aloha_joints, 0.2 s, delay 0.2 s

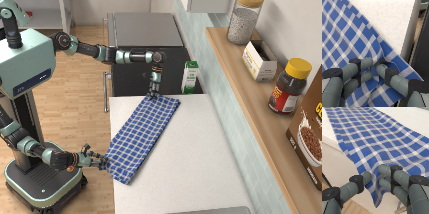R joints 30 -3 82 51 -83 18, 637 -27 926, 32 80 -50, 95 -27 18, 10, tips 0 -15 145, 12 13 147, -12 13 146. L joints 32 51 67 74 -102 -48, 536 500 931, 19 -46 -86, -75 50 -43, 5, tips 0 11 145, 12 -11 146, -12 -11 147. Torso joints 672. Camera 1348 -702 2194, -38 62 -68, 80 59 9
[0.564, 0.897, 1.165, 1.297, -1.783, -0.844, 0.04, 0.000, 0.011, 0.145, 0.012, -0.011, 0.146, -0.012, -0.011, 0.147, 0.519, -0.053, 1.425, 0.892, -1.447, 0.310, 0.08, 0.000, -0.015, 0.145, 0.012, 0.013, 0.147, -0.012, 0.013, 0.146, 0.672]

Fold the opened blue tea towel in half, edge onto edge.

[0.559, 0.907, 1.172, 1.309, -1.785, -0.840, 0.30, 0.000, 0.031, 0.145, 0.012, -0.023, 0.147, -0.012, -0.023, 0.146, 0.522, -0.044, 1.420, 0.900, -1.447, 0.308, 0.26, 0.000, -0.025, 0.145, 0.012, 0.024, 0.147, -0.012, 0.025, 0.147, 0.672]
